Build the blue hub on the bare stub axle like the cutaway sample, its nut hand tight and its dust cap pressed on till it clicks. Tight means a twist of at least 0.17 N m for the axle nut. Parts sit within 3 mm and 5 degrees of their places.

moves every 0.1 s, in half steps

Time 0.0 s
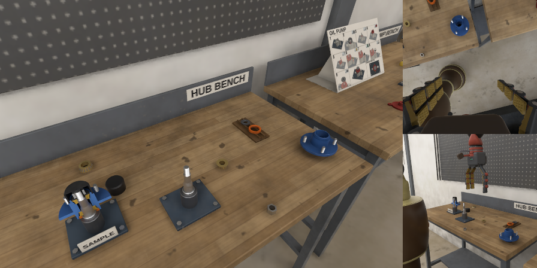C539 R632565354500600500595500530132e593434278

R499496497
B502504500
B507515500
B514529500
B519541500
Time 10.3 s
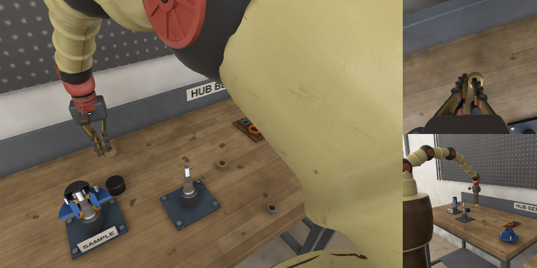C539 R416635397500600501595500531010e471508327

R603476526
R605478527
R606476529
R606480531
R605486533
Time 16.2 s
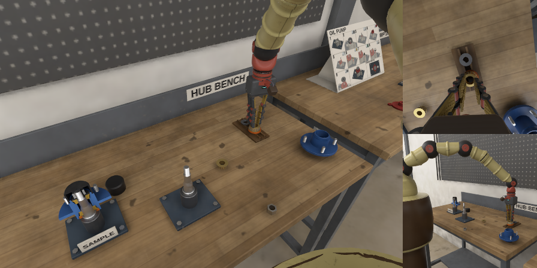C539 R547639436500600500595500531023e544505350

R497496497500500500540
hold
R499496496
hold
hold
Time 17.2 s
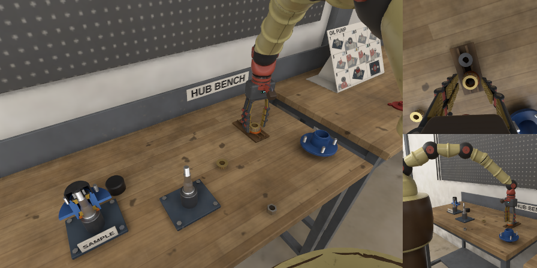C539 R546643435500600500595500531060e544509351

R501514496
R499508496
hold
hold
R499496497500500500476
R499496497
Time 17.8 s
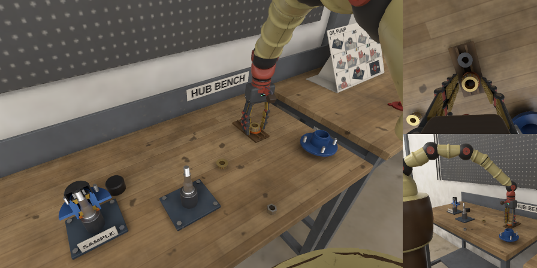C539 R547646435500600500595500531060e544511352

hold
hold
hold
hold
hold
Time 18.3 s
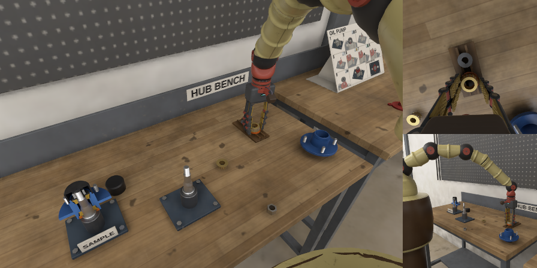C539 R547646435500600500595500531048e544511352

hold
hold
hold
R497480495
R495462490
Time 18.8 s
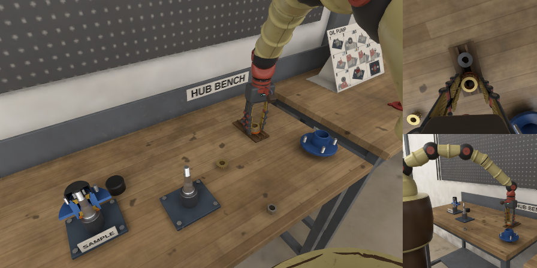C539 R547645435500600499595500531047e544510351

R482448476
R470446457500500500500
R454444439
R443442428
R439440420
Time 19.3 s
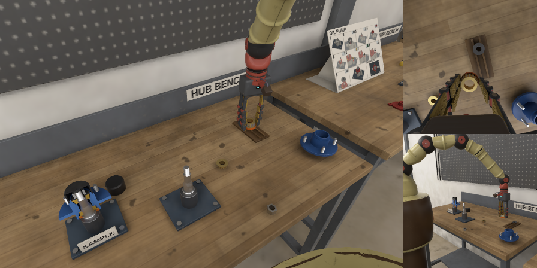C539 R537631423500600501595500531047e539490343

R438438416
R439444414
R437452413
R437456413
R438456416
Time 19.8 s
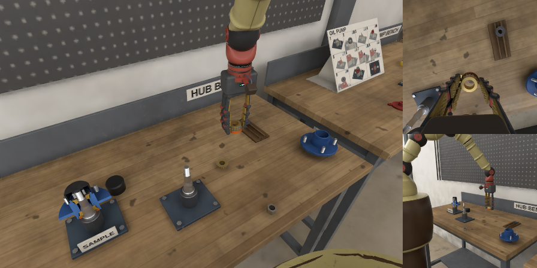C539 R521617400500600501595499531047e530469328

R437458413
R436462411
R436466411
R437466413
R438468416
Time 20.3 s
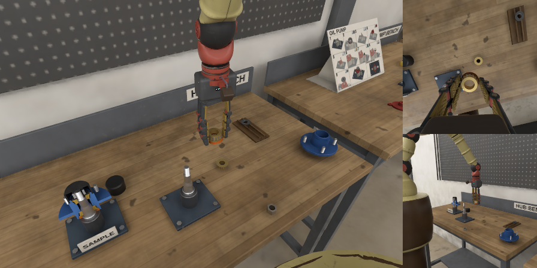C539 R503608376500600501595499531047e521456312

R438470418
R441478421
R448488425
R460502439
R472512456
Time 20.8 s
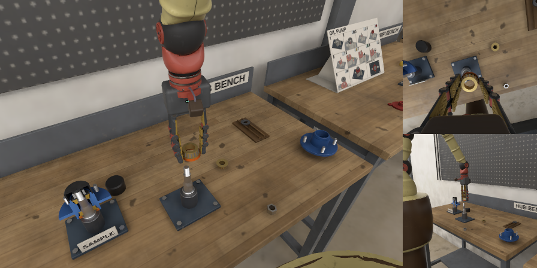C539 R489604357501600501595499531047e515449299

R484516478
R492516491
R499508497
hold
hold
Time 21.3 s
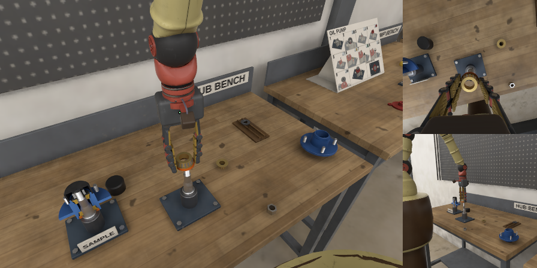C539 R486608353500600500595500530047e512451300

hold
hold
R504498499
R506498502
hold
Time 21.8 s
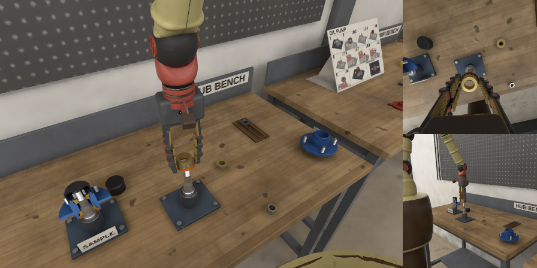C539 R486608353500600500595500531047e513451300

Re493496510
hold
R503496497
R504502499
R506514500
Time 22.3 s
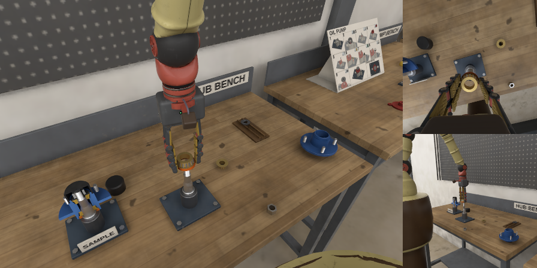C539 R486609353500600500595500531047e512451301

R506530502
R504548501
R502558501
R503556499
R502546501502500501500
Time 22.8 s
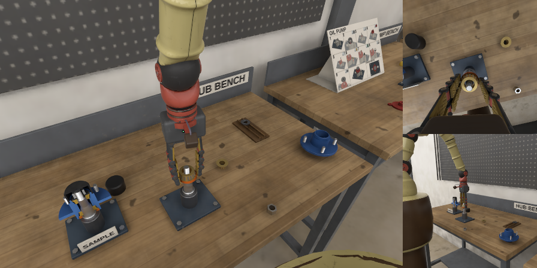C539 R486622354500600500595500531047e509459309

R503538497
R504532495
R503526497
R503518499
R503516499
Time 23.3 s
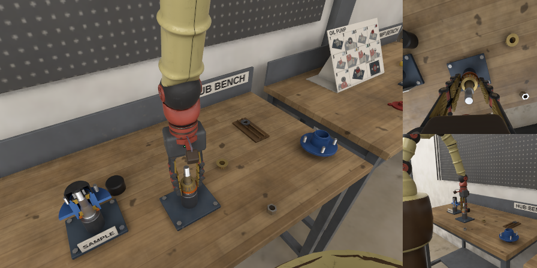C539 R487631353500600500595500531047e506466314

R503514499
R503510499
R502510501
hold
hold
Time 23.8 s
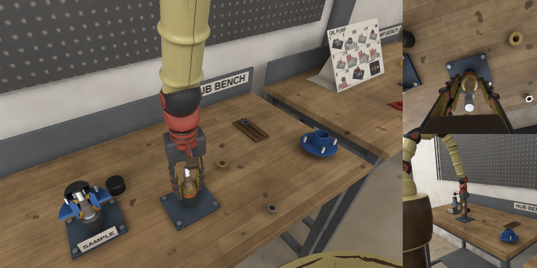C539 R486635353500600500595500531047e506469315

hold
R503496499
hold
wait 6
R503496499500500500514
R503496499500500500513
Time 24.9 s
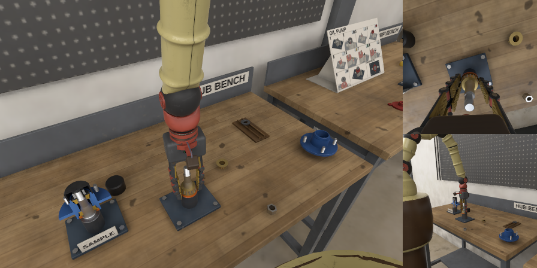C539 R486635353500600500595500530047e506468315

hold
hold
hold
hold
hold
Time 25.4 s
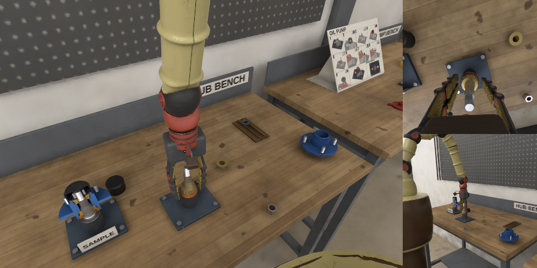C539 R486634353500600500595500531060e506468315

hold
R503478499500500500540
R502454501500500500540
R496424501502500501540
R495406496500500500540
